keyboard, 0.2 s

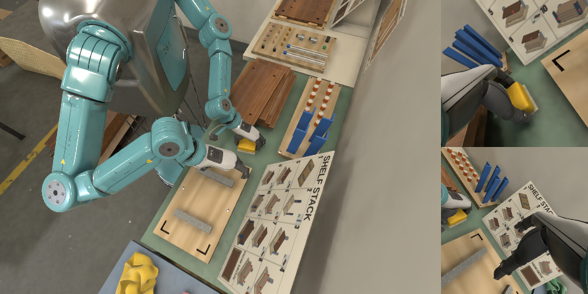R -29 595 226, 0 100 0, 99 0 -13, 96, tips 15 -12 123, 21 106 124, 4 106 125. L 60 783 398, 4 100 -1, -97 4 25, 62, tips 15 -3 125, 21 -80 126, 4 -81 126. Base. Camera 808, -6 89 45, 100 6 0

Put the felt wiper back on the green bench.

L> r2 x15 thumb -1 11 1 index 0 -8 2 middle 1 -3 0
